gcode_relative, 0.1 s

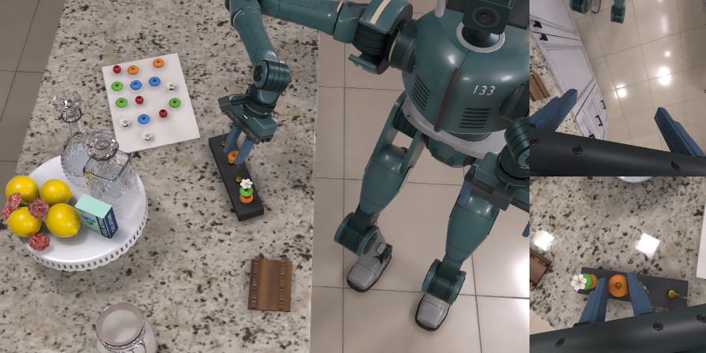R 446 -349 128, 47 -16 -87, -31 -95 1, 28. L 434 207 354, 0 0 -100, 0 100 0, 110. Base. Camera 1266 259 1526, -48 -31 -83, -55 84 0

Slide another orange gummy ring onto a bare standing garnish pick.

T1 G91 G1 X0.6 Y2.6 Z-3.5 A0.0 B0.0 C0.0 S18.3
